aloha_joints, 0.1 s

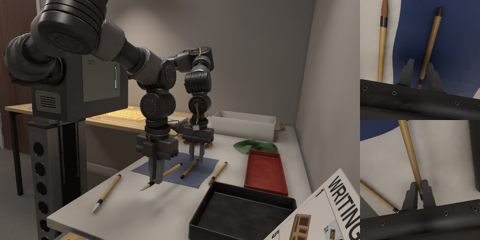R joints 108 27 -121 113 -63 7 92, 483 -206 851, 0 0 -100, 99 -15 0, 11. L joints 100 6 -113 93 -67 9 85, 517 60 824, 0 0 -100, -100 2 0, 26. Torso joints 655. Base. Camera 765 -765 1161, -36 91 -22, 93 38 5
[1.743, 0.103, -1.978, 1.615, -1.171, 0.150, 1.483, 0.24, 1.891, 0.469, -2.104, 1.974, -1.108, 0.118, 1.604, 0.10, 0.655, 0.000, 0.000, 0.000]

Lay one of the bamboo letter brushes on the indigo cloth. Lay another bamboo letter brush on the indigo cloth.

[1.745, 0.087, -1.994, 1.517, -1.167, 0.190, 1.391, 0.24, 1.891, 0.470, -2.104, 1.974, -1.108, 0.118, 1.603, 0.00, 0.655, 0.000, 0.000, 0.000]
